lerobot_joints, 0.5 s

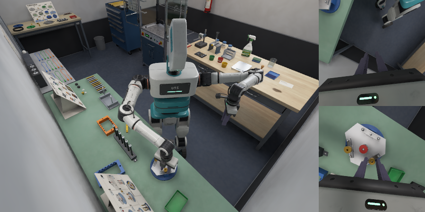R joints 95 17 -106 67 -80 78 -95, 560 -100 928, 0 0 -100, 58 81 0, 33. L joints 131 66 -108 120 -66 99 128, 355 294 1112, 0 0 -100, -97 26 0, 28. Torso joints 400. Base. Camera 997 -174 1935, -70 6 -71, 8 100 0
{"right_j1.pos": 94.5, "right_j2.pos": 16.5, "right_j3.pos": -105.7, "right_j4.pos": 67.4, "right_j5.pos": -80.3, "right_j6.pos": 78.2, "right_j7.pos": -94.9, "right_grip.pos": 26, "left_j1.pos": 131.1, "left_j2.pos": 66.2, "left_j3.pos": -108.0, "left_j4.pos": 119.5, "left_j5.pos": -66.4, "left_j6.pos": 99.5, "left_j7.pos": 127.7, "left_grip.pos": 21, "t1.pos": 400.3, "forward.pos": 0.0, "left.pos": 0.0, "turn_left.pos": 0.0}

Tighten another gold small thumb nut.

{"right_j1.pos": 96.0, "right_j2.pos": 15.9, "right_j3.pos": -108.4, "right_j4.pos": 67.0, "right_j5.pos": -77.8, "right_j6.pos": 77.0, "right_j7.pos": -60.1, "right_grip.pos": 0, "left_j1.pos": 131.2, "left_j2.pos": 66.1, "left_j3.pos": -107.9, "left_j4.pos": 119.4, "left_j5.pos": -66.3, "left_j6.pos": 99.6, "left_j7.pos": 127.7, "left_grip.pos": 21, "t1.pos": 399.4, "forward.pos": -0.1, "left.pos": 0.0, "turn_left.pos": 0.0}
